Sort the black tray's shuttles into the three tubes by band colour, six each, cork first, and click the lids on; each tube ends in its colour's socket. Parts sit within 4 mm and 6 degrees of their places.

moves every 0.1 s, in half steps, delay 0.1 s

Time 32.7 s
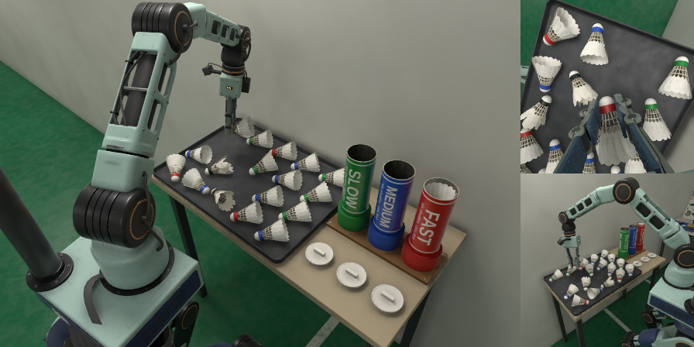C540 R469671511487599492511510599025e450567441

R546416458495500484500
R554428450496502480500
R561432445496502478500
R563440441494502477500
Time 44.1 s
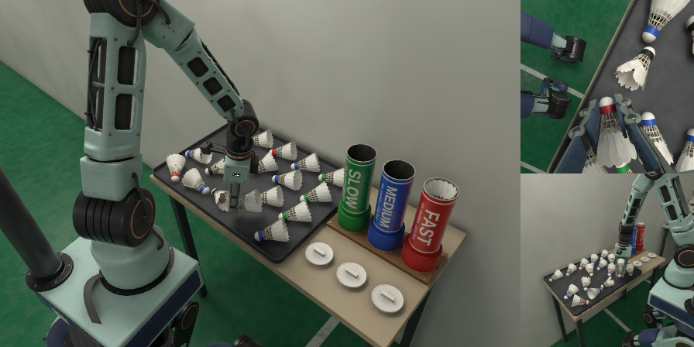C540 R472687444484598506502495600025e442545413

R519410494497502490500
R527406490495504486500
R537408487494504479500
R548412484494504475500
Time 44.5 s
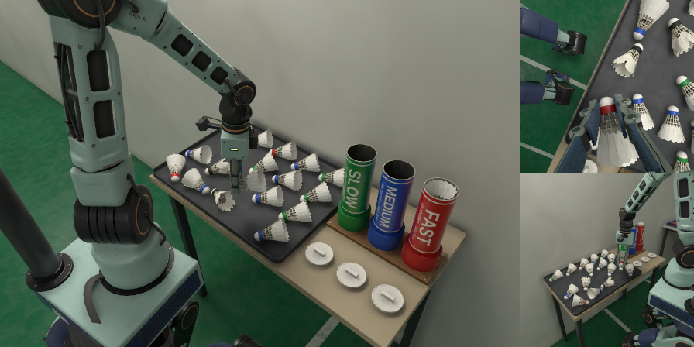C540 R478667442494600504504496600025e436538393

R560418481494504473500
R568424478492506471500
R576430476493508467500
R578436474493506465500
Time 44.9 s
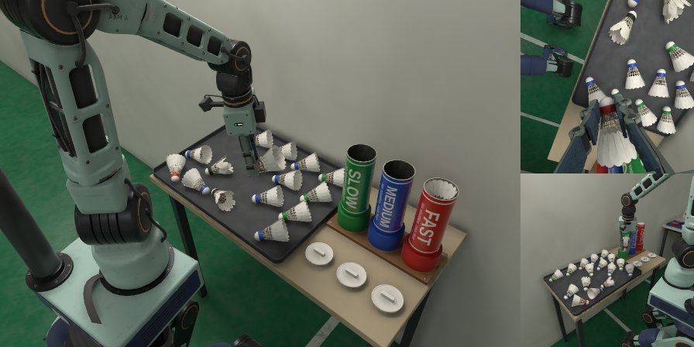C540 R492650437515599500508499600025e435536377

R585442473491506465500
R587448471491508463500
R587456473491508463500
R591460474493506463500
